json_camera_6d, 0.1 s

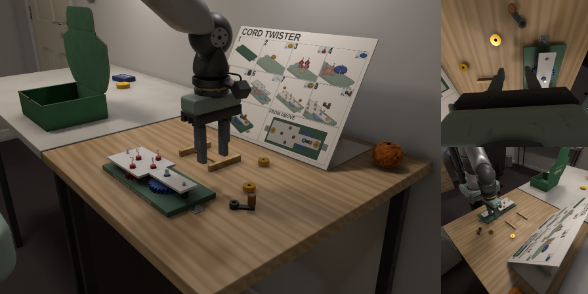R -15 12 786, 1 92 38, -75 26 -61, 44. Camera 383, -2 -92 -38
{"arm": {"position": [-0.015, 0.012, 0.786], "rotation": [0.660, 0.280, -0.697, -0.751, 0.259, -0.607], "gripper": 0.044}}

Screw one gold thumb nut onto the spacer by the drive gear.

{"arm": {"position": [0.031, 0.020, 0.775], "rotation": [0.659, 0.277, -0.700, -0.752, 0.262, -0.604], "gripper": 0.044}}
